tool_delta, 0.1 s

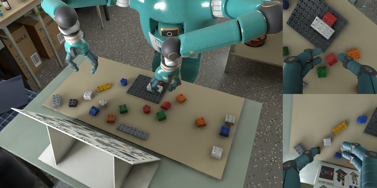R -286 625 713, 0 100 0, 99 0 -12, 54, tips 0 -36 146, 12 35 146, -12 35 146. L 34 700 640, -11 98 15, 99 9 13, 36, tips 0 27 146, 12 -26 146, -12 -26 147. Base. Camera 784, -6 75 66, 100 8 0

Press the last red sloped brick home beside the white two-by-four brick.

R500500500500500500501t500500500i500500500m500500500 L485501498503501482504t500501500i500498500m500498500 B500500500
